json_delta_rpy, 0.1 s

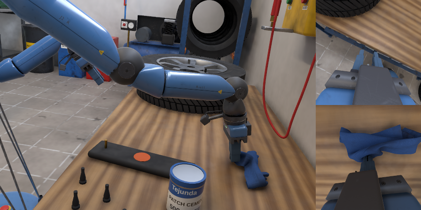R 658 -520 23, 16 -12 -98, -60 -80 0, 2. L 483 83 125, 55 -29 -79, -47 -88 0, 28. Camera -23 -949 454, 59 73 -35, 79 -60 9

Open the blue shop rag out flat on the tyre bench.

{"right": {"position": {"x": -2.6, "y": 11.0, "z": 9.8}, "rotation": {"roll": -0.1, "pitch": -0.6, "yaw": -1.6}, "grip": 0.04}}
